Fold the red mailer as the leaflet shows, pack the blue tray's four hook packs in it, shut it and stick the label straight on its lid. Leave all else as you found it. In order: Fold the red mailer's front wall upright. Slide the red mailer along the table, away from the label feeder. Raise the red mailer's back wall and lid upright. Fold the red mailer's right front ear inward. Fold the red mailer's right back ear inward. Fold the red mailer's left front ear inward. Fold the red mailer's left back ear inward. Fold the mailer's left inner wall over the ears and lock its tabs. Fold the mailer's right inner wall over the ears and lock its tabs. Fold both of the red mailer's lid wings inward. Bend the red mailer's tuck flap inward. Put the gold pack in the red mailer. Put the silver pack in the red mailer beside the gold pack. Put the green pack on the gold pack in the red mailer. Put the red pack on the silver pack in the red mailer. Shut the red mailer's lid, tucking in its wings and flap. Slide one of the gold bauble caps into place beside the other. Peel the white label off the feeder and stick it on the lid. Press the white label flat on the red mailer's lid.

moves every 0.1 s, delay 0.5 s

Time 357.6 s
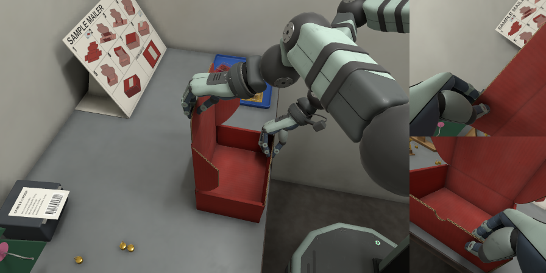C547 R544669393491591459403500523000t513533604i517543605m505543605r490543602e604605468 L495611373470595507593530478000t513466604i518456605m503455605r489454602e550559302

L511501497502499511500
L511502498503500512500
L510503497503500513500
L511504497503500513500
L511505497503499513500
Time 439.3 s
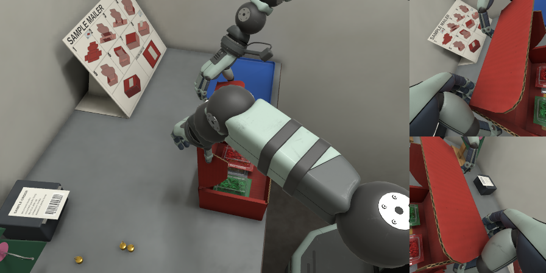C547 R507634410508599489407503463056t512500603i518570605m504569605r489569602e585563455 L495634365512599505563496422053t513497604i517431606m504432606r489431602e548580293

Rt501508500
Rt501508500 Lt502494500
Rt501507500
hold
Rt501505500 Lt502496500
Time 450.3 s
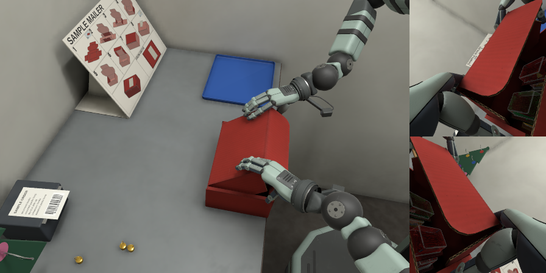C547 R538652409443581486427442464080t512490603i517587605m503590606r489590602e616594476 L529652357453582533554556438081t513510603i518406602m503410606r489409602e580612257

R494494488499508490500 Li500506502
R493496484499509489500 Li500505501
R494496484500510489500 Li500505501
R495495485500510489500e472488487 Li500505501
R496495485500510489500 Li500505501
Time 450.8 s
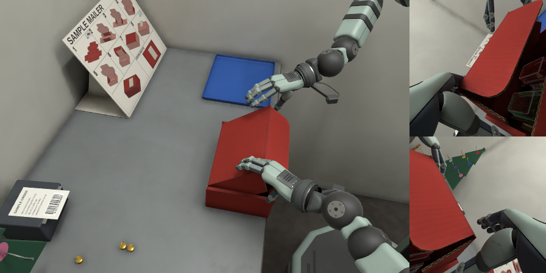C547 R538642410447584487423446467080t512489603i517588605m503590606r489590602e619587479 L530652358453582533554556438081t513510603i518412605m503410606r489409602e580612258

R496496485500510489500
R495496486500510489500t502501501 Li501504501
R496495485499510489500t506503502 Li501505501
R496495484499511488500t510505503
R496496484499511488500t513506504 Lt502498501i502505502
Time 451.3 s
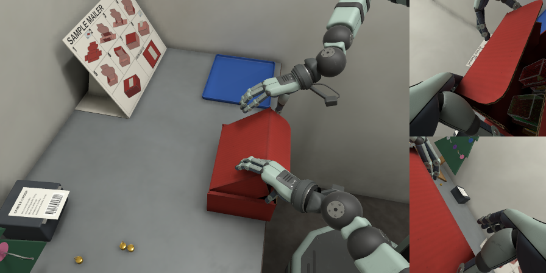C547 R535641402463593494409463482080t511488603i517588604m503590606r489590602e604581473 L529652357453582533554556438081t513511603i517416605m503410606r489409602e580612257

R497498486500511488500t505503502e471484461 Li501505502
R498498487500511488500t499500500e476479463 Li501505501
R498497488500511489500e481478465 Lt501498501e501501502
R498496488500511489500e486478467 Li500502500
R500500489500509489500e490483472 Lt501497501i500498499
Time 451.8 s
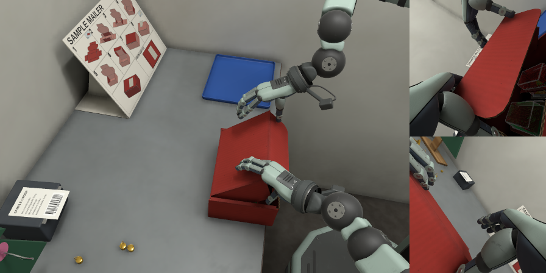C547 R533639395482598498402482500080t514490603i517588604m503590606r489590602e585573456 L529652357453582533554556438081t512512603i517418606m503410606r489409602e580612257

R501504491499504491500e494488481 Li500495498
R504512493499501493500e497494488 Li500493498
R506514495499500494500e497498491 Li500491497
R506512496499500494500 L501499501t500499500i500491497
R505509497499500496500 Li500492497
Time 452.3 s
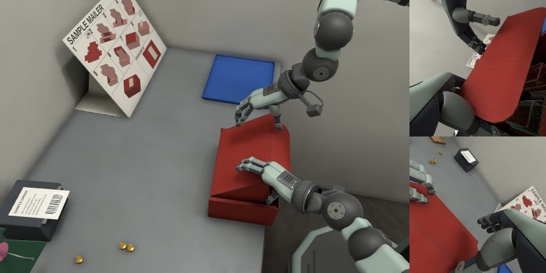C547 R532638388503600499402503519080t513490603i517588604m503590606r489590602e575562438 L529652357453582533554556438081t513511603i518422607m503410606r489409602e581612257

R505508499 Lt500501500
R505507500499500499500
R504505500
R502502501
hold
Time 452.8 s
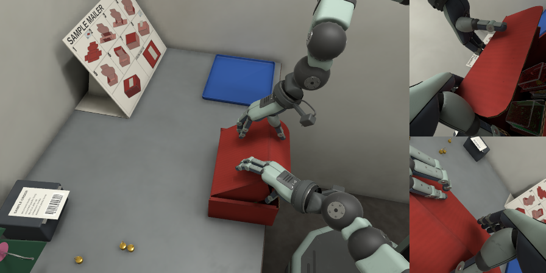C547 R534644385514599497403515520080t513490603i517588604m503590606r489590602e574562433 L529653357453582533554556438081t513509604i518415606m503410606r489409602e581612257

Lt501500500
hold
hold
hold
Rm500499499
R502500502
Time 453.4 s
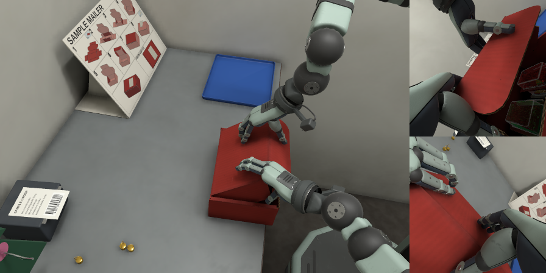C547 R535647384515599497403516519080t513490603i517588604m503590606r489590602e574563433 L529653357453582533554556438081t513511603i518414605m503410606r489409602e581612257

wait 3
Rm500500501 L501496495
L500493488
L499492486
L498491486
L496485489
L495478492
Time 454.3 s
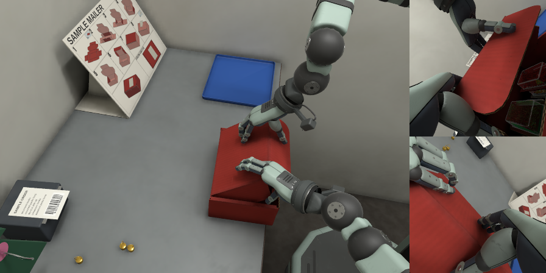C547 R536647385515599497403516519080t513490603i517589604m503590605r489590602e574563434 L529652356453582533554556438081t513511603i518414605m503410606r489409602e581611257

L495475493
L495476493499501500500
L491484496497506499500
L487493499495511497500e493487499
L484498500494513496500
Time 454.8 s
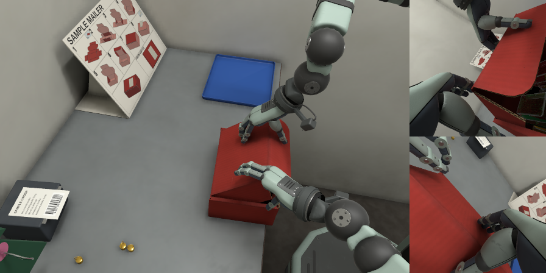C547 R536647385515599497403516519080t513490603i517589604m503590605r489590602e574563434 L527645349453582533554556438081t513511603i518414605m503410606r489409602e582603251

L484498499494514496500
Rm500499500 L484498499494514496500
L485499500494514496500
L485499501494514496500
L485499503494514497500
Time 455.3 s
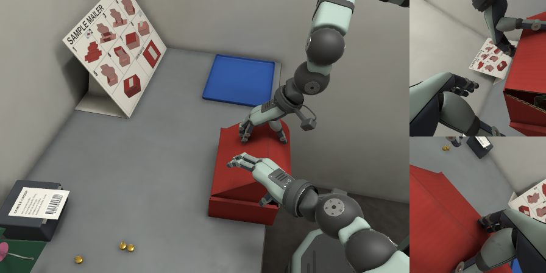C547 R536647385515599497403516519080t513490603i517589604m503590605r489590602e574563434 L521638347460585533547550428081t513511603i518414605m503410606r489409602e579595249

L486502510496514497500
L486506519498514496500
L486509523499514496500
Rm499499500 L487509523499514497500
L488509523499515497500
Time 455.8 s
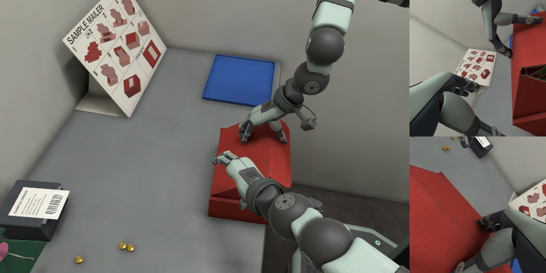C547 R536647385515599497403516519080t513489603i517589604m503590605r489590602e574563434 L512638347475591532529539412081t513511603i518414605m503410606r489409602e571591254

L489510523499515497500
Rm500499500 L488510523499514497500
L488511523499514497500
L490509522499513497500
L491509520499511497500
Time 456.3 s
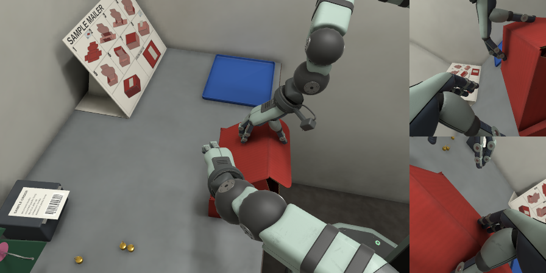C547 R536647385515599497403516519080t513489603i517589604m503590605r489590602e574563434 L505643358491593535506535407081t513511603i518414605m503410606r489409602e557591272

L492504514499508498500
Rm500499501 L496498507499504500500
hold
hold
hold
